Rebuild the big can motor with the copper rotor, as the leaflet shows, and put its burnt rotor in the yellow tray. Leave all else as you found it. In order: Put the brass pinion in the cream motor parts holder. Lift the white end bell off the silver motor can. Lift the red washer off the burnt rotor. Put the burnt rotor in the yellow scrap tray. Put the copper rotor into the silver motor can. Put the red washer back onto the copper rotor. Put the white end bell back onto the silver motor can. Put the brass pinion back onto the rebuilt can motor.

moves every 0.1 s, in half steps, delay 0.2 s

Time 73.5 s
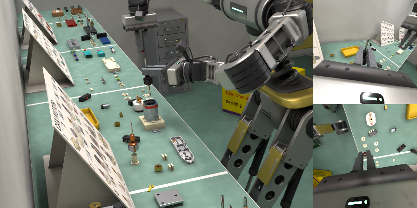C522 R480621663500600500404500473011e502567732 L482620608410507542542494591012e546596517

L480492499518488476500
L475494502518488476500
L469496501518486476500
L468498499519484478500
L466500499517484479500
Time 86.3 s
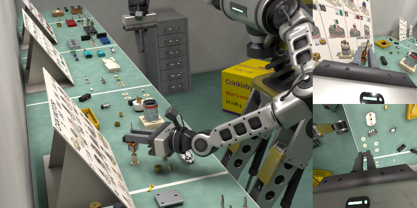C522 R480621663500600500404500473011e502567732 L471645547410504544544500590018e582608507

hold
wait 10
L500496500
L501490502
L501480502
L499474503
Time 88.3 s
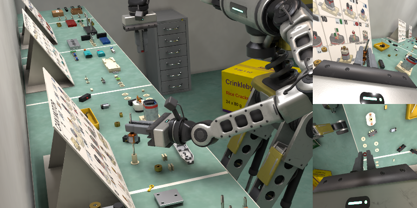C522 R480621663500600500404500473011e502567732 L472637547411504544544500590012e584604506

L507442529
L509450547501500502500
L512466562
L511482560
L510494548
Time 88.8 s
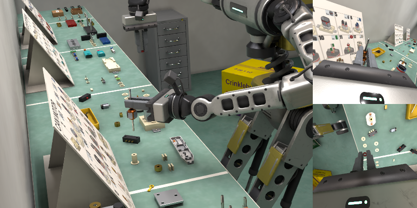C522 R480621663500600500404500473011e502567732 L473622553410504544544500590012e587601505

L509498535
L507500529
L507498543
L509500561
L511500572
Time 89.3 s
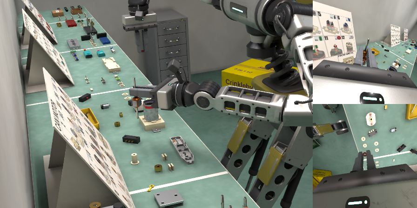C522 R480621663500600500404500473011e502567732 L475620566411503545545500590012e592624515

L513502578
L514504579
L514506579
L517506580
L519506583
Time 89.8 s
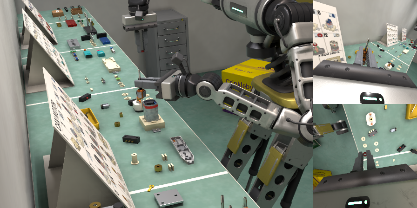C522 R480621663500600500404500473011e502567732 L478621585410503544544500590012e590645537

L517504573e508532593
L511500553e507522584
L506498534
L504498521e506508542
L504500514
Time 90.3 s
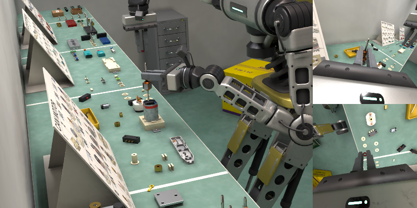C522 R480621663500600500404500473011e502567732 L482622604410503544544500590012e592655561

L502500511e504504528
L500500507
L499502506
L501502504
hold
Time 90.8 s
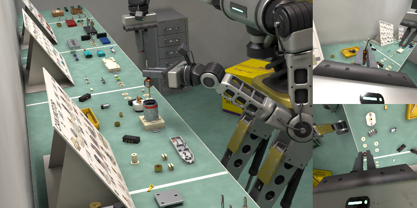C522 R480621663500600500404500473011e502567732 L483621608410503544544500590012e593656569

hold
hold
L501506497
L501514497
L499524498e513500506
L498528501e517500515
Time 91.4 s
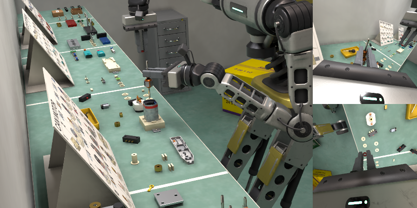C522 R480621663500600500404500473011e502567732 L483622608410503544544500590012e593656569

L498532501
L500534500
L500528500
L500520500
L500514500
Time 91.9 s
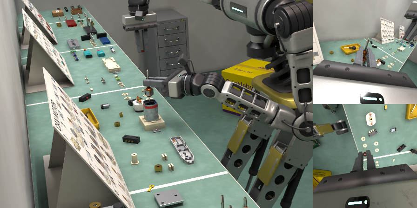C522 R480621663500600500404500473011e502567732 L483630608410503544544500590012e597656569

L500510500
hold
L502502499
hold
hold
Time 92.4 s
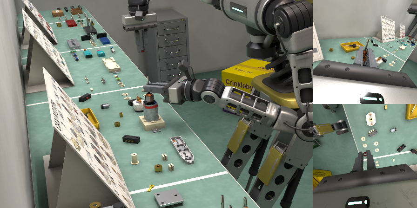C522 R480621663500600500404500473011e502567732 L483634608410503544544500590012e598656568

L500500500
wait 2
L500502500
L501504502
L501506502
L500508500
L498508501
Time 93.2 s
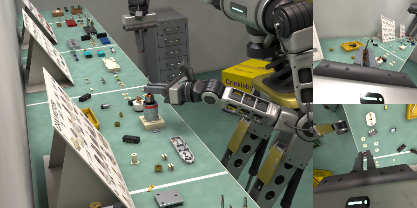C522 R480621663500600500404500473011e502567732 L483634608410503544544500590012e599656567

L498506501
L500506500
L500508500
L500508500
L500506500
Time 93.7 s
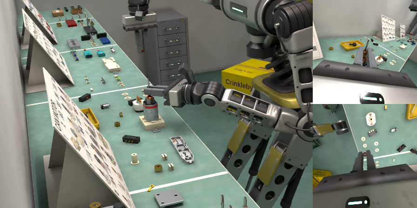C522 R480621663500600500404500473011e502567732 L483636608410503544544500590012e599656567

hold
hold
hold
L501502497
L501504497
L501506497
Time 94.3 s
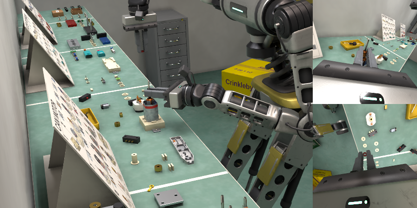C522 R480621663500600500404500473011e502567732 L483638608410503544544500590012e599655566

L500508500
L500508500
L501508497
L499508498
L499508498
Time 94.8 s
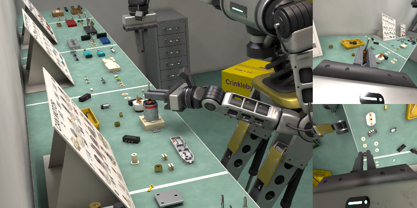C522 R480621663500600500404500473011e502567732 L483639608410503544544500590012e600655565

L500508500
L500508500
L500506500
L500504500
hold
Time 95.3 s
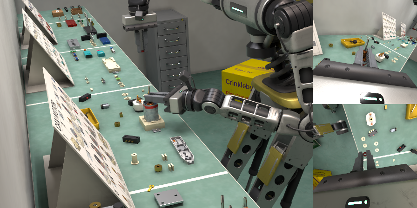C522 R480621663500600500404500473011e502567732 L483642608410503544544500590012e600655563

L498502501
L497504499
hold
hold
hold
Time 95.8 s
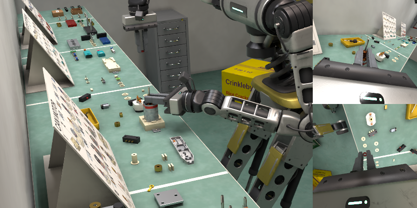C522 R480621663500600500404500473011e502567732 L483643608410503544544500590012e600655563

L502500499
hold
L501498502
L501498502500500500519
hold
hold
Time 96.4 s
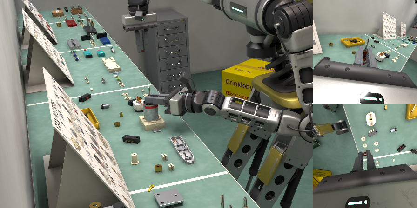C522 R480621663500600500404500473011e502567732 L483643608410503544544500590012e600655563

hold
L500500500500500500534
hold
hold
hold
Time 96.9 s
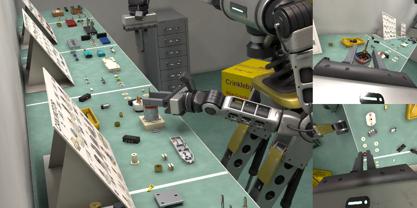C522 R480621663500600500404500473011e502567732 L483643608410503544544500590060e600655563

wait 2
L500502500
R500500493 L500506500
R500500486 L499512503
R500498474 L499516503
R500498464 L500516500
R505500449e474482460 L500516500
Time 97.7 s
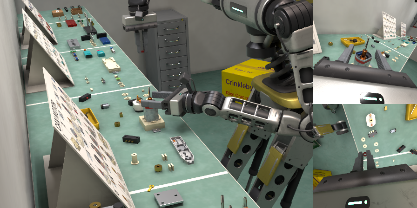C522 R480621662500600500404500473011e501567731 L483644608410503544544500590065e600655563

R506500436 L500516500
R509500427 L500512500
R511502421 L498508501
R507502419498500501500
R504500418e475486425
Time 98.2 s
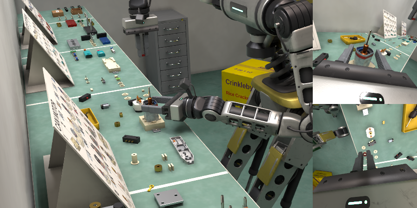C522 R481621647500600501404500473011e494563718 L483648608410503544544500590065e600654561

R506500417
R507502416
R509502415
R508504418
R508518428
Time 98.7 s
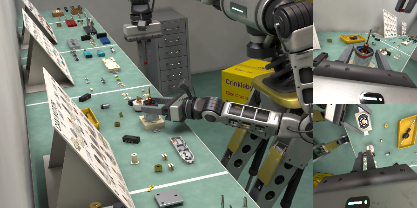C522 R483621625500600500404500473011e487560697 L483648609410503544544500590065e600654561

R506532443
R504536469
R501534487e497510485
R501526494
R499516496
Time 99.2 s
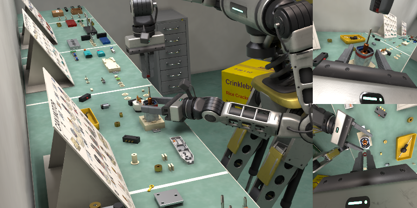C522 R485627608500600500404500473011e485563680 L483648608410503544544500590065e600654561

R498510497
R499508498
R500506500
hold
hold
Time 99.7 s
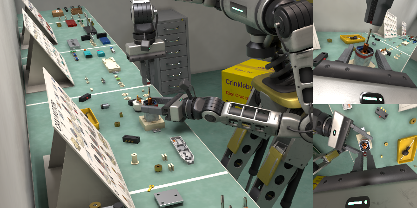C522 R485631607500600500404500473011e484565678 L483648609410503544544500590065e600654561

hold
R500502500
R500504500
R502508499
R502508499
R500508500
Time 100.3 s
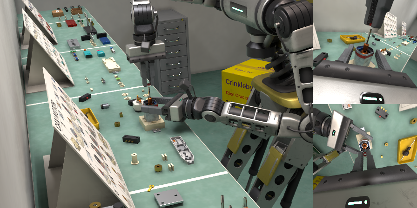C522 R485632607500600500404500473011e484565678 L483648609410503544544500590065e600654561

R500506500
R500506500
R500504500
R500502500
hold
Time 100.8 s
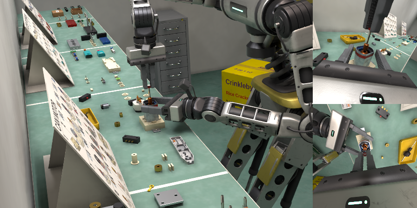C522 R485634607500600500404500473011e484566678 L483648609410503544544500590065e600654561

hold
R500504500
R500510500
R499514498
R499516498
R500516500
R500516500
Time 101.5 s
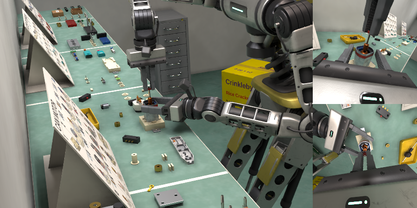C522 R485636607500600500404500473011e484567678 L483648609410503544544500590065e600654561

R500516500
R500514500
R500510500
R500508500
hold
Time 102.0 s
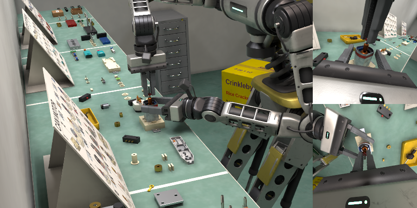C522 R485640607500600500404500473011e483569677 L483648609410503544544500590065e600654561

hold
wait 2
R498502501
hold
R498504501
R498504501
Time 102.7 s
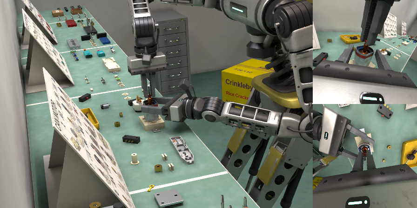C522 R485642607500600500404500473011e483570677 L483648609410503544544500590065e600654561

R499504503
R501504502
R502506499
hold
hold
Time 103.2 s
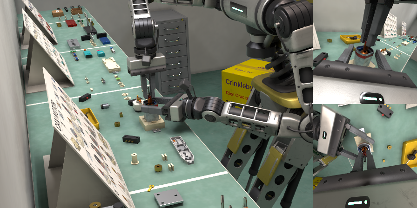C522 R485642607500600500404500473011e483570677 L483648609410503544544500590065e600654561

hold
R499506503
hold
R499508503
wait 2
R499506503
R499504503
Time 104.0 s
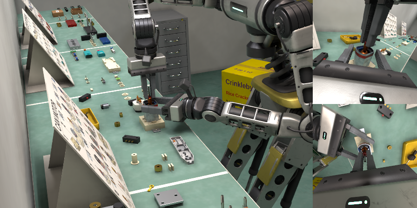C522 R485642607500600500404500473011e483570677 L483648609410503544544500590065e600654561

R499502503
hold
hold
R500502500500500500514
R500502500500500500511
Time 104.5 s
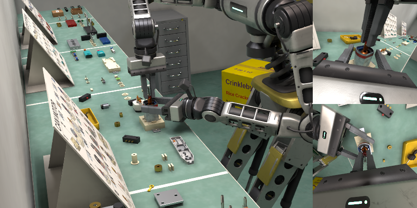C522 R485642607500600500404500473011e483570678 L483648609410503544544500590065e600654561

R500500500
hold
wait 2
R500492500
R500482500
R502468499
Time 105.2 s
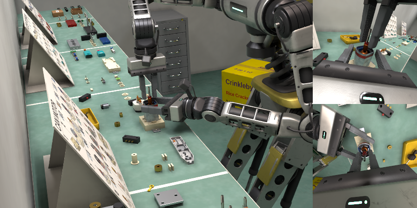C522 R485643607500600500404500473022e483570678 L483648609410503544544500590065e600654561

R500456500
R498442504
R495438515500500500505
R485456543
R476482573502500499512e506488570
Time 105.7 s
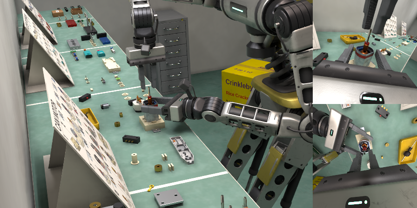C522 R485633608500600500404500473022e484566679 L483648609410503544544500590065e600654561

R474496584
R477502582500500500512
R479510581
R478520579500500500505
R481544565
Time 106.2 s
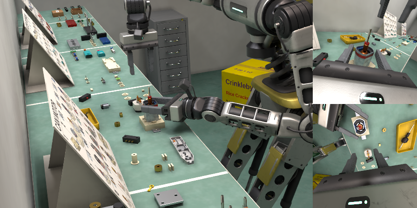C522 R479627625500600500404500473051e486563697 L483648609410503544544500590065e600654561

R486566548
R493582526e499530513
R497586509
R500584500
R500580500
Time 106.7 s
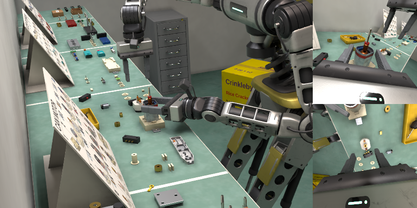C522 R475640640500600500404500473056e488570710 L483648609410503544544500590065e600654561

R500562500
R502542499
R501526497
R500518500
R497512499
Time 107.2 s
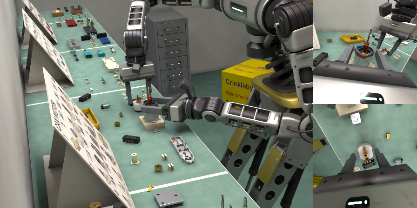C522 R475659640500600500404500473056e486579707 L483648609410503544544500590065e600654561

R499508498
R500506500
R500504500
hold
R500502500
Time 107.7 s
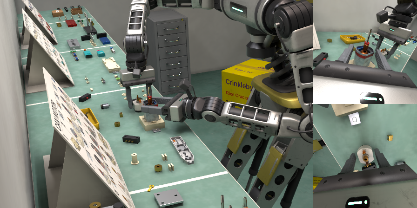C522 R475662640500600500404500473056e486581707 L483648609410503544544500590065e600654561

hold
hold
R498498501500500500495
R498498501500500500490
R497498499
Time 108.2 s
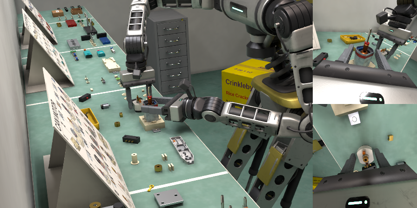C522 R475663640500600500404500473056e486581707 L483648609410503544544500590065e600654561

R497498499500500500460
R500498500500500500460
R500498500500500500490
R500500500500500500490
R500500500500500500490
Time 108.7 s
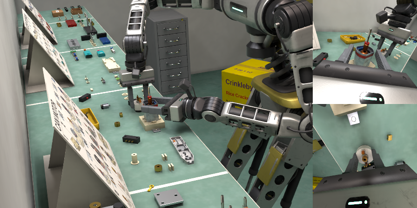C522 R474662640500600500404500473039e486581707 L483648609410503544544500590065e600654561

hold
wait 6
R500492500
R500482500
R500470500
R500458500
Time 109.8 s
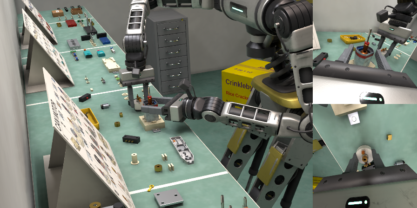C522 R474661640500600500404500473039e486580707 L483648609410503544544500590065e600654561

R500444500
R501436502e507464507
R501426502 Le501500502
R499420503
R499416498
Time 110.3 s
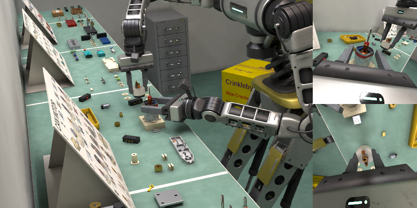C522 R474649640500600499404499472039e487574709 L483648609410503544544500590065e600655561

R499420491
R507428471
R517442453
R520466436
R523486425
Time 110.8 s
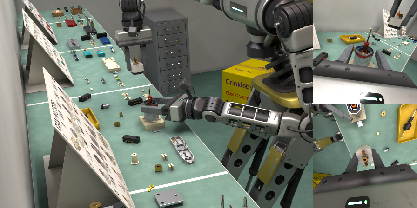C522 R476626637500600500404500473039e489564709 L483648609410503544544500590065e600654561

R527496418
R531498415
R529504416e495492420
R523514425
R514528452
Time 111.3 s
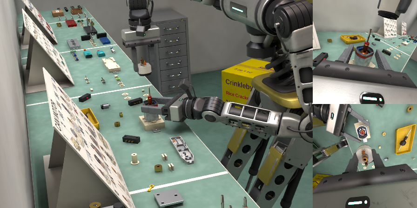C522 R483623616500600500404500473039e485561690 L483648609410503544544500590065e600654561

R506540480
R501536494
R501528497
R500518500
R498512501
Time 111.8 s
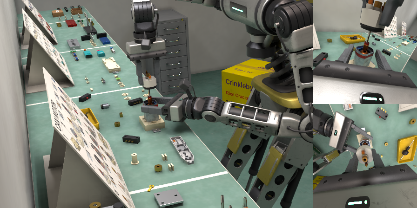C522 R486631607500600500404500473039e485564678 L483648609410503544544500590065e600654561

R498508501
R498506501
R498504501
hold
R500502500
